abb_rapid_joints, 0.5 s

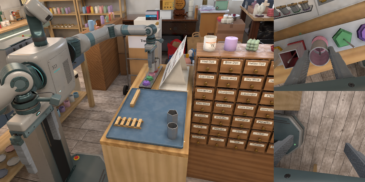R joints 103 94 -70 135 -66 113 -134, 305 -470 239, 0 0 -100, 0 -100 0, 128. L joints 84 78 -80 100 89 -95 7, 516 561 103, 0 0 -100, -25 -97 0, 46. Torso joints 686. Camera 703 -872 715, -18 85 -50, 98 18 -6
T_ROB_R: MoveAbsJ [102.7,93.7,-69.8,134.9,-66.1,113.3,-133.9], vmax, fine, tool0;
T_ROB_R: g_MoveTo 128.0;
T_ROB_L: MoveAbsJ [84.4,78.2,-79.9,99.8,89.4,-94.7,7.2], vmax, fine, tool0;
T_ROB_L: g_MoveTo 46.0;
Set_torso [685.8];

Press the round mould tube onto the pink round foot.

T_ROB_L: MoveAbsJ [84.6,78.1,-80.4,99.9,89.4,-94.4,7.4], vmax, fine, tool0;
T_ROB_L: g_MoveTo 36.0;
